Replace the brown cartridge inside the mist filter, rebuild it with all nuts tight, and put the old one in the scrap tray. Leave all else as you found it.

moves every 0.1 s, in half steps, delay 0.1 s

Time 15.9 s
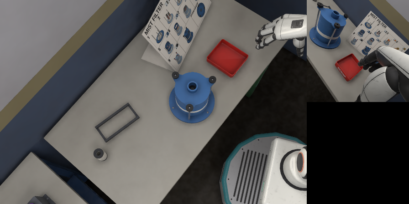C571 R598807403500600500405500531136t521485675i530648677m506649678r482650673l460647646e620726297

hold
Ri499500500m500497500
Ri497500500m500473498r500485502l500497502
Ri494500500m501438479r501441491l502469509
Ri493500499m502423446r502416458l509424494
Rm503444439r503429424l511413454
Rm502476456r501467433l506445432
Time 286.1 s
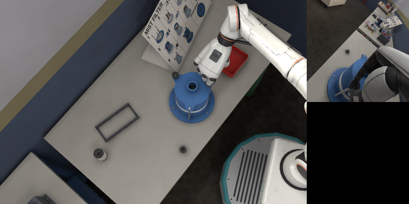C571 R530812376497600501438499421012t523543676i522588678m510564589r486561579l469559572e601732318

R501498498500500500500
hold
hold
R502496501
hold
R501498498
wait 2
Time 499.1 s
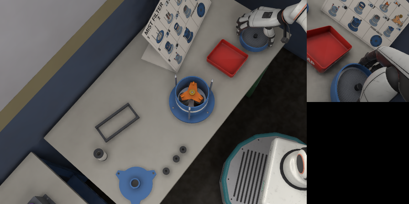C571 R586851442500600500412500547131t527489675i530640676m505642676r481635673l462651643e618742340

R499502498
R499500498
R499502498
R499504498
R501496498
R501496498500500500500
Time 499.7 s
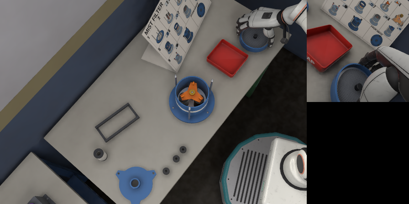C571 R586852442500600500412500547131t527489675i530640676m505642676r481635672l462651643e618742340

hold
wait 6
Rt494495500i500506499m500511499r500511498l500501500
Rt494501501i501507498
Ri501509498m500511499r500511498
R499502498t496491496i501506499m500509499r500509498
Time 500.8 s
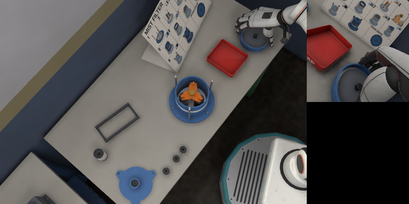C571 R586851442500600500412500547136t522485675i531647675m505652675r482645671l461652643e618741339

Rt496485494i500501500r499505500
Rt497488495i500501500m500504500
Ri499498501m500501501r500502501
Ri499496502m501500502r500502500
Rr500503500
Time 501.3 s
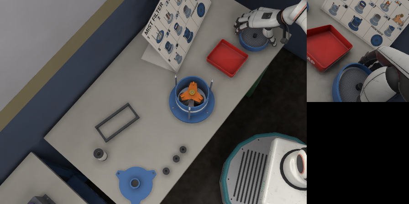C571 R586852442500600500412500547136t519473670i531648676m505658675r481652671l461652643e618742340

Rm501501501r500503500
Ri500497502r500503500
Ri499495502r500503500
Rr500503500
R501494498i499500500
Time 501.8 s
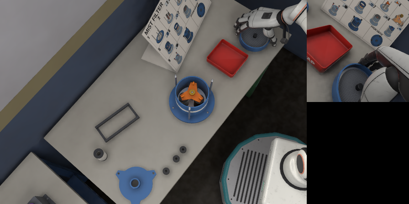C571 R585852442500600500412500547136t519473670i530644678m506659676r481657670l461652643e618742340

R502486499i500503499
R502472499i500506498
R501458498i501506498
R501444498i501503499
R501434498
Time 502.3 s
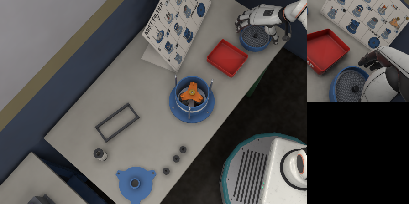C571 R586843442500600500412500547136t519473670i530650676m506659676r481658671l461652643e618739336

R501426498
R499424498500498500500
R497422495500488500500
R494422492498476499500
R488426486498470499500
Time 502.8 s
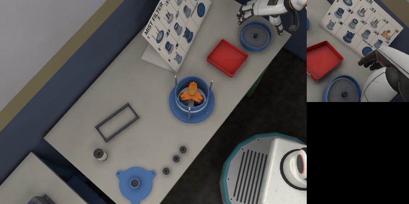C571 R586822441500600501408500538136t519473670i531650676m506659676r481658671l461652643e619737333

R480434477498470499500
R468442468498470499500
R458450458498470501500
R452464450498470501500
R449476447498470499500
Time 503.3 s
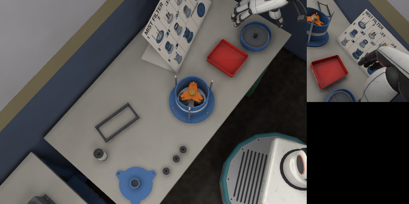C571 R577808432500600501401500510136t519473670i531650676m506659676r481658671l461652643e616736331

R445482446498472499500
R443484446498472501500
R443488446498470501500
R447490447498470499500
R446490444498470499500
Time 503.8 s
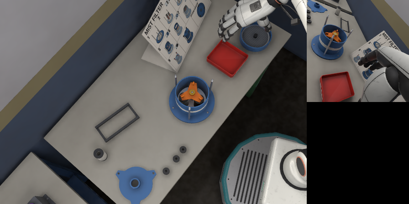C571 R562804418500600501401501483136t519473670i531650676m506659676r481658671l461652643e612735327

R444488442498470501500
R446490444498470501500
R445492446498470501500
R445490446498470501500
R443488446498470499500
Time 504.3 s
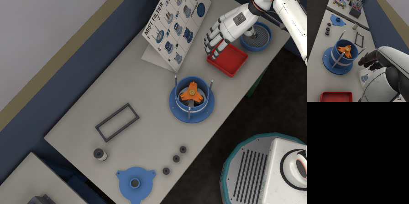C571 R548801403500600501410500456136t519473670i531650676m506659676r481658671l461652643e607734324

R443488446498470499500
R446490444498472501500
R446490444498472501500
R448490445498470499500
R447496447498470499500
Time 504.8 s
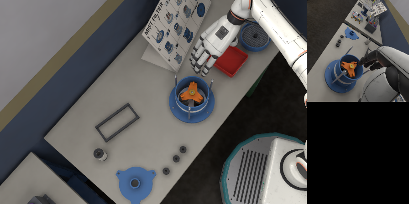C571 R533798388500600501426501432136t519473670i531650676m506659676r481658671l461652643e601734323

R447504447498472501500
R448512445498484501500
R451518446
R455522449499500502500
R458522452
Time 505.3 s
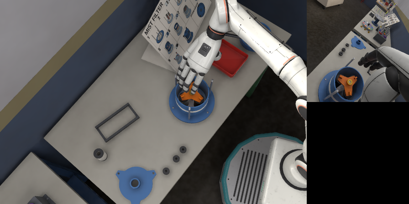C571 R519802374501600501436501423136t519473670i531650676m506659676r481658671l461652643e596734320

R466518461
R473514471
R480508482
R491504489
hold
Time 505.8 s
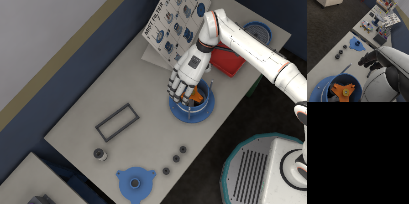C571 R512806367500600500436500423136t519473670i531650676m506659676r481658671l461652643e594734317

R501500498
hold
hold
Ri500505498r500502499
Ri501511496
Ri501511496r500502499
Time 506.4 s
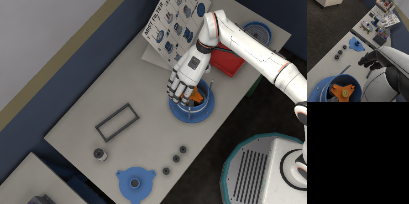C571 R512806367500600500436500423136t519473670i531655674m506659676r481659670l461652643e595734317

Ri501508497
Ri500506497
Ri500506497
hold
Ri500502499
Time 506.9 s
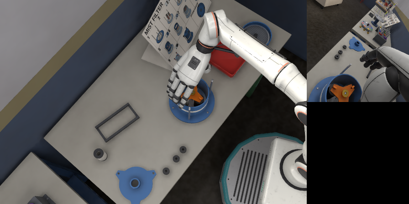C571 R512806367500600500436500423136t519472670i532667669m506659676r481660669l461652643e595734317

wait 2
R502500499
R502504499
R500508500
R500508500
R500508500
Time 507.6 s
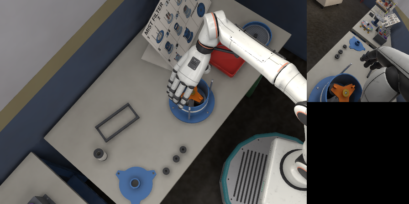C571 R511808367500600500436500423136t519472670i532667669m506659676r481660669l461652643e594734318

R501510498
R501510498
R501510498
R500510500
R500510500
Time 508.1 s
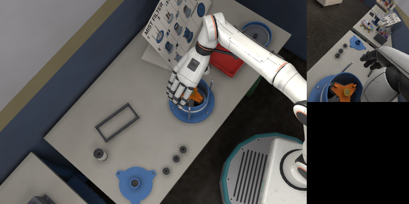C571 R511811367500600500436500423136t519472670i532667669m506659676r481660669l461652643e594734318

R500510500
R502508499
R502508499
R502508499
R502510499
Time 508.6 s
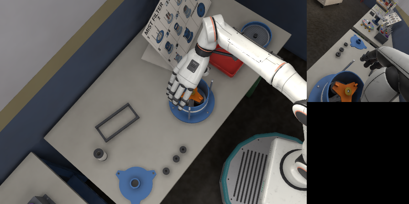C571 R511814367500600500436500423136t519472670i532667669m506659676r481660669l461652643e593735318

R502510499
R501510498
R501508498
R502508499
R502510501
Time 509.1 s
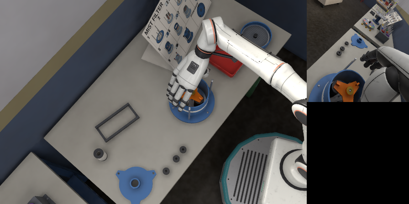C571 R511817367500600500436500423136t519472670i532667669m506659676r481660669l461652643e593735319

R502510501
R502510499
R501510498
R501510498
R502508499
